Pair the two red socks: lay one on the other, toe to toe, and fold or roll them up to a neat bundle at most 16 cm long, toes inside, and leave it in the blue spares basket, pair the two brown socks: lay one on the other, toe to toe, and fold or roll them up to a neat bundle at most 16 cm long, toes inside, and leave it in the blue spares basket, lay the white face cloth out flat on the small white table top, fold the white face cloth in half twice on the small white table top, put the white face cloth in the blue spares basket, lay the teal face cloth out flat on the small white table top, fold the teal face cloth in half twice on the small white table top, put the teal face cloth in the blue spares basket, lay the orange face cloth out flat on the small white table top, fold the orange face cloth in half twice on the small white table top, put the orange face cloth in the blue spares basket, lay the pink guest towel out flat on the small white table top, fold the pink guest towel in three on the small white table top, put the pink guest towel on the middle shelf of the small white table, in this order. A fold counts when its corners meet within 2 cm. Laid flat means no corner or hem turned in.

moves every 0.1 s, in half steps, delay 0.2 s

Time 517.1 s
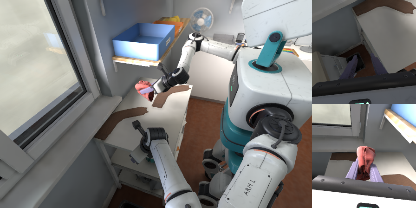C541 R479627432433561542551497586032e553580473 L475664349468592524561500579050e523590260

R495406513504496504500e521454512
R496404516504496504500e523456512
R496406516503496506500e523460511
R496410516
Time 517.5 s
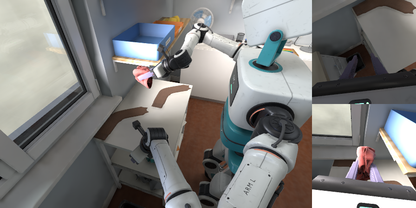C541 R478605434430558541548496587032e557569475 L475665349469592524561500579050e523590260

R498410516501498506500
R502408520503496506500
R505412529503496506500
R506414535503496506500
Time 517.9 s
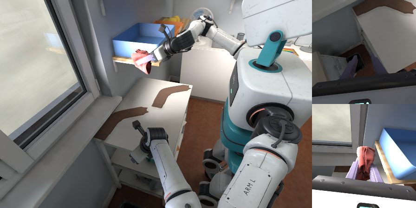C541 R478585437426554541546497589032e562561478 L475664349468592524561500579050e523590260

R507418543
R510422553502498504500e543478527
R515440562502498504500
R523460571502496504500
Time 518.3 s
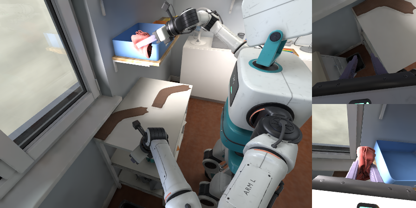C541 R480566446424551540544496590032e570555482 L475664349468592524561500579050e523590260

R524476579
R525488587500498500500
R525494587
R525494585
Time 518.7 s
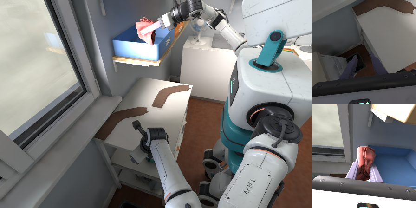C541 R485558462422549538542497591032e582556491 L475664349468592524561500579050e523590260

R525498587e563524533
R524502593
R526502595500500500500
R528502594
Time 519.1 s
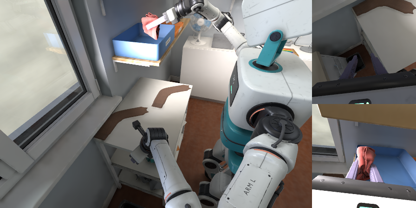C541 R491557482421549538542497591032e595562499 L475665349469592524561500579050e523590260

R528502594
R526504593
R523504589
R519504583
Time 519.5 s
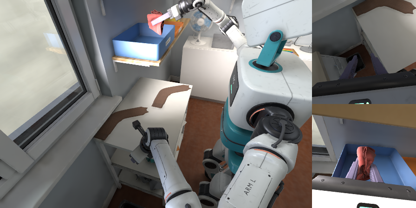C541 R497558503421549538541497591032e608569504 L475664349468592524561500579050e523590260

R515504566
R513502550
R507500525502500500500
R503500508
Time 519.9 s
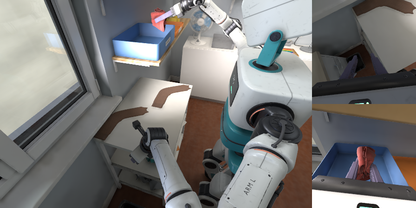C541 R501559520421549538541497591032e616574506 L475664349468592524561500579050e523590260

R500500500
hold
hold
hold
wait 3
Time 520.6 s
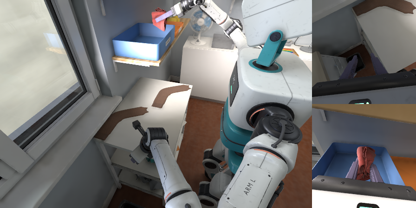C541 R502559521421549538541496591032e617574506 L475664349468592524561500579050e523590260

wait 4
R503516512500500502500
R503534525
R498548538
R491554547e524512501
R480552552e508508501
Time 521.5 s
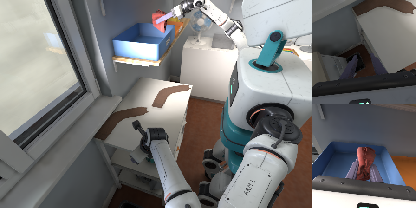C541 R502563524421548538542497591032e619576506 L475664349468592524561500579050e523590260

R470546553500500498500
R460544552499500494500
R454538549497500494500
R449534543497500492500
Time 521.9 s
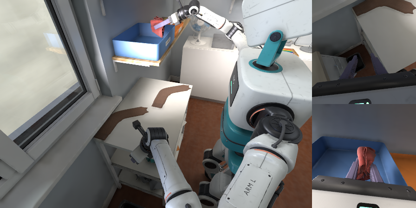C541 R498574535421549538541496591032e620579506 L475664349468592524561500579050e523590260

R447534541497500490500
R446536538495500487500
R446538536494502485500
R446542530492502483500
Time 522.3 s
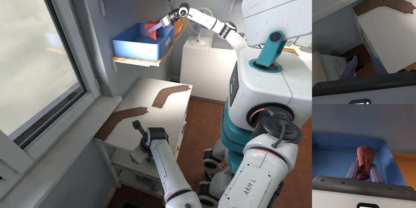C541 R487582545425555536541496591032e607577506 L475664349468592524561500579050e523590260

R447544525492500481500
R456540517494500483500
R471532509495502487500
R488518503
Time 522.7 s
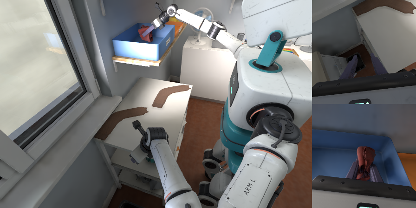C541 R474593553434568531540497592032e581574497 L475664349468592524561501579050e523590260

hold
R500500502
hold
hold
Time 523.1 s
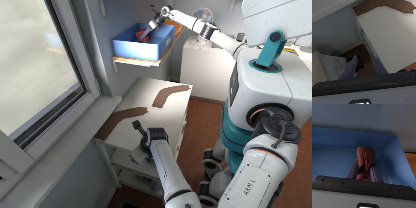C541 R472596554436571531541497591032e576573494 L475664349468592524561500579050e523590260

hold
hold
R498504500500500500513
R498508500500500500533
R498508500
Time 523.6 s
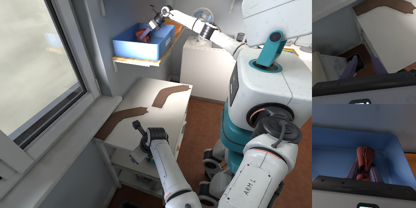C541 R471596554437571531541497591032e576573494 L475664349468592524561500579050e523590260

hold
hold
R500498498500498500525
hold
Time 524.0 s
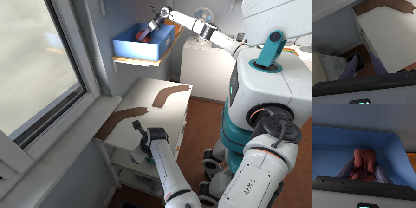C541 R471597554437571531541497591065e576574494 L475664349468592524561500579050e523590260

R500500500500500500500
hold
R500500500500500500526
hold
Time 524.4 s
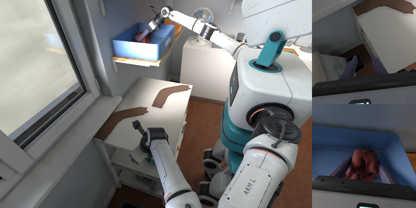C541 R471597554436571531540497591090e576574494 L475664349468592524561500579050e523590260

hold
hold
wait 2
R506480499504500502500
R517460494505502509500
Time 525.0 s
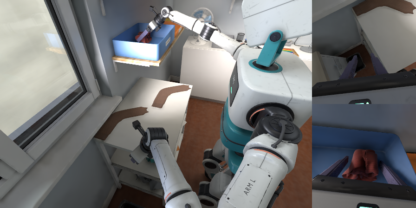C541 R471597554436571531540497591116e576574494 L475664349468592524561500579050e523590260

R533448489505502513500
R548448483505500513503
R557454476505498513500
R562464466505498511497
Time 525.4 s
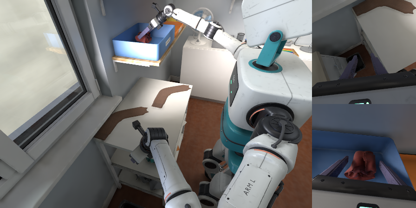C541 R475590552433566534541496591116e586574499 L475664349468592524561500579050e523590260

R562468464505500511500e588506522
R560470462505500513485
R555472458504498515500
R551470453504498517488
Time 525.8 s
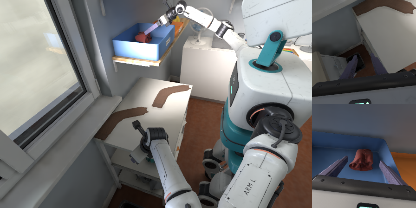C541 R488581546427558537542495591119e606575505 L475664349469592524561500579050e523590260

R542464450504500515500
R532460449505500513495 L500500500500498500500
R521464458503498508500
R511472471503498506500
